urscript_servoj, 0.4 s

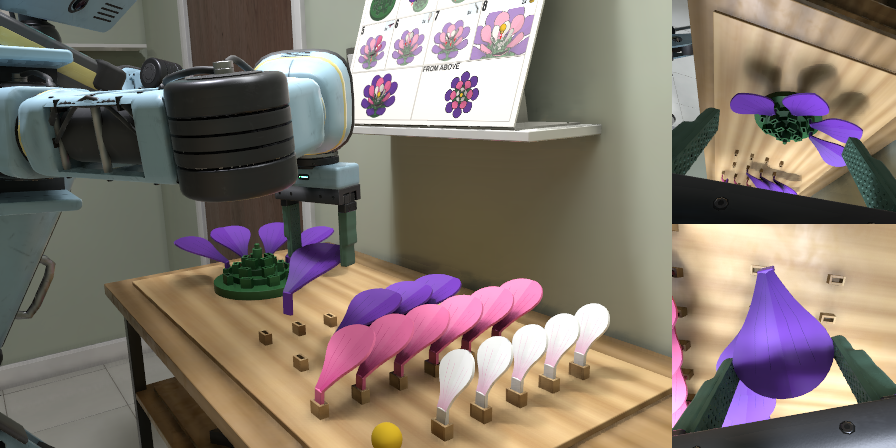R joints 115 74 -81 127 92 -94 34, 400 -333 147, 2 1 -100, -34 94 0, 82. L joints 106 64 -58 127 108 -85 -21, 401 203 225, 2 -44 -90, 100 8 -2, 110. Torso joints 378. Base. Camera 4 -1014 351, 52 83 -21, 84 -53 -4
servoj([2.0152, 1.2873, -1.4117, 2.2218, 1.6092, -1.6443, 0.5921]) # right
rq_move(65) # right
servoj([1.8483, 1.1097, -1.0149, 2.2160, 1.8866, -1.4882, -0.3603]) # left
rq_move(0) # left
set_torso([0.378])
set_base([0.000, 0.000, 0.0000])

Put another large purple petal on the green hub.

servoj([2.0254, 1.0683, -1.4192, 2.3310, 1.6285, -1.6389, 0.1217]) # right
rq_move(87) # right
servoj([1.8456, 1.1104, -1.0163, 2.2159, 1.8850, -1.4862, -0.3619]) # left
set_torso([0.379])
